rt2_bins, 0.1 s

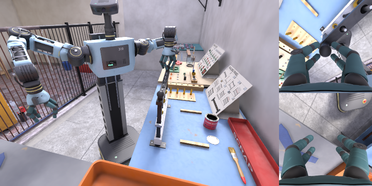R 272 -458 222, 0 0 -100, 18 98 0, 59, tips 19 -38 131, 19 37 131, -19 37 131, -19 -37 131. L 292 302 330, 0 0 -100, -6 -100 0, 28, tips 19 22 131, 19 -22 131, -19 -22 131, -19 23 132. Base. Camera 970 -341 618, -76 45 -47, 53 85 -3

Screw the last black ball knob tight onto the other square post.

0 128 128 128 128 128 128 120 128 128 128 128 128 128 128 128 128 128 128 128 128 128 128 128 128 171 191 128 128 128 128 128 128 128 128 128 128 128 128 128 128 128
